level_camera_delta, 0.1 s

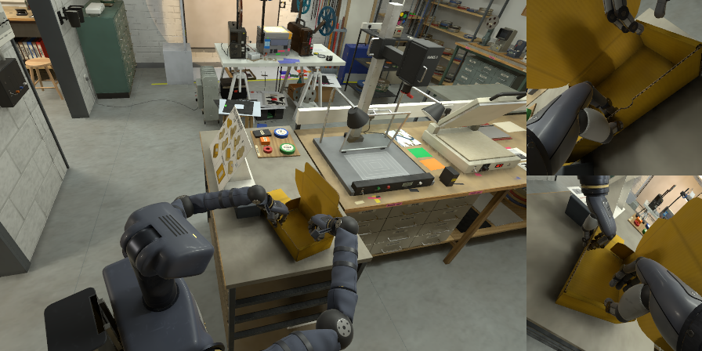R 268 887 736, -4 99 11, -34 -11 93, 24, tips 16 31 122, 21 68 124, 4 71 125, -13 72 122, -28 75 109. L 138 952 838, 1 100 0, -93 1 -37, 0, tips 15 -35 123, 21 -47 124, 6 -46 124, -13 -46 121, -28 -49 109. Base. Camera 1860, 5 63 77, 100 -8 0

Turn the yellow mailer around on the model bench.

R499494508503511501495t500500500i500498501m500497500r500497500l500496500 L500503499500500500500t503462480i497527483m499507496r500501499l500500500 B500500500
